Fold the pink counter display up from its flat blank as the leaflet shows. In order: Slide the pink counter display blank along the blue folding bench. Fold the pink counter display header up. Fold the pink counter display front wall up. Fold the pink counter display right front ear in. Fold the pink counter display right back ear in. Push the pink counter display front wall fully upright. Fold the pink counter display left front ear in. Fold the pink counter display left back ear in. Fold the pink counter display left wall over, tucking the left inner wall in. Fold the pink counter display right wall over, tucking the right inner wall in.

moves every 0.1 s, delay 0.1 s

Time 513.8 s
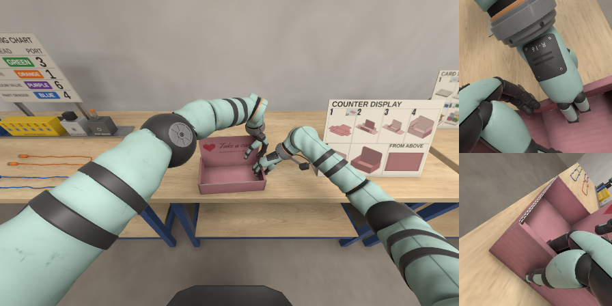C544 R531625349500600500400500499006t513544603i518562605m503563605e591592291 L519609359465591480421459454057t512497604i518428605m504426605e471544304 E500537

L494508496i501493500
L494504496
L495500496i500493500m500498500
L496495496i500493500
L496487497m500501500
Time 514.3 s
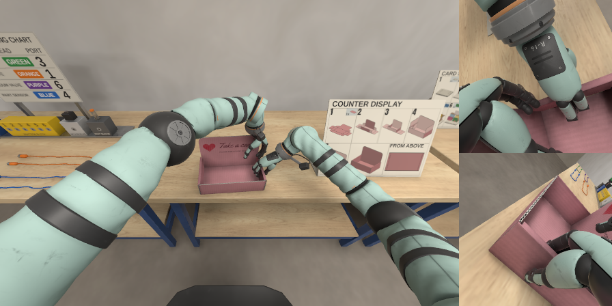C544 R531625348500600500400500499006t513544603i518561605m503563605e591592290 L519608358463591479421458455060t512497604i518424605m504424605e470542303 E500537

L495478497i500498500m500501500
L495479497i500503500
L497489497i500504500
Li500504500
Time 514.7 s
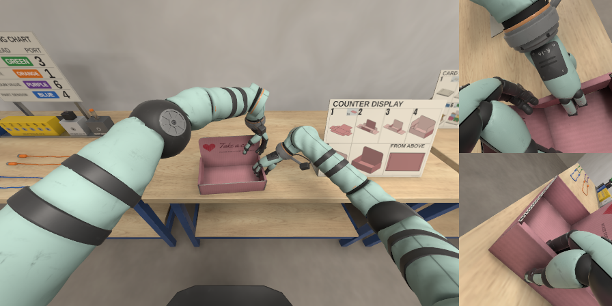C544 R531624348500600500400500499006t513544603i518561605m503563605e591592290 L517601357462590479422457455062t512497604i518420605m504424605e469537302 E500537

hold
hold
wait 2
L497499497
hold
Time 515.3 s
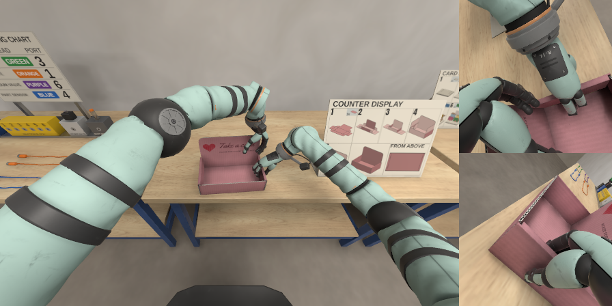C544 R531624348500600500400500499006t513544603i518561605m503563605e591592289 L518601357462590478422456455060t512497604i518424605m504424605e469537302 E500537

hold
hold
Rt500503499i500497500m500499500 L482493492500507500500
Rt500499500i500499500m500499500 L465487486500513500500
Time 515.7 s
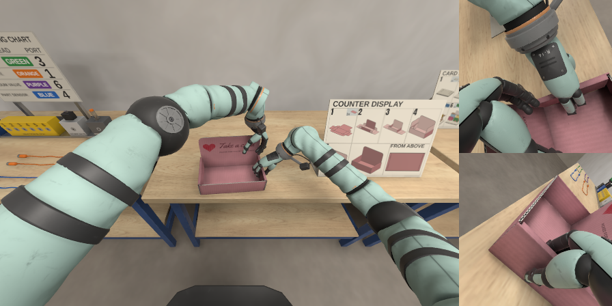C544 R531625348500600500400500499006t513544603i518562605m503563605e591592289 L516601356462590479421456456060t512497604i518424605m504424605e465533303 E500537

Ri500501500m500501500 L457484483500514499500
R499500499t500498500i500502500m500502500 L456485482500511498500
R499496499t500498500i500503500m500503500 L455486480501506496500
R498490499t500497499i500503500m500503500 L455487478501501495500
